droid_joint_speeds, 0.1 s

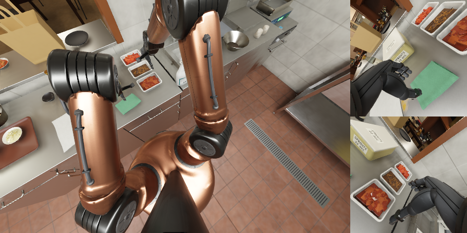R joints -20 34 -30 106 5 4 -12, 560 -202 225, 0 0 -100, 100 0 0, 81, tips 13 -10 103, 18 89 104, 3 90 105, -11 90 102. L joints -49 63 -41 107 16 -1 20, 518 29 115, -8 -3 -100, -98 -17 9, 44, tips 12 -11 105, 18 -68 106, 3 -67 105, -11 -68 103. Torso joints 224. Camera 27 -31 737, 30 -20 -93, -56 -83 0

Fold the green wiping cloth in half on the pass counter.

[0.01, 0.00, 0.00, -0.01, 0.00, 0.00, 0.00, 0.00, 0.000, 0.000, 0.000, 0.000, 0.000, 0.000, 0.000, 0.000, 0.000, 0.000, 0.000, 0.000, -0.75, -0.04, -0.35, 0.68, 0.24, -0.53, 0.16, 0.39, 0.000, 0.011, 0.000, 0.001, -0.026, 0.000, 0.000, -0.015, 0.000, 0.000, -0.028, 0.000, 0.000]
